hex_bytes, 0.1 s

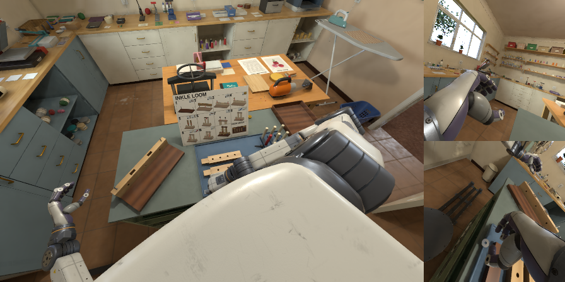R 23 699 188, 0 100 1, -98 0 -21, 18, tips 17 23 106, 17 70 108, 6 43 74, -10 40 66, -22 39 60. L -553 603 174, 12 31 94, 79 55 -28, 46, tips 15 -16 124, 20 -77 125, 4 -77 125, -13 -78 121, -28 -80 109. Base. Camera 1610, 0 83 57, 100 0 0

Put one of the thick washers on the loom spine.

800800800800800800CEA800800800800800800800800800800800800800800800800800800800800800846800800800800800800800800800800800800800800800800800800
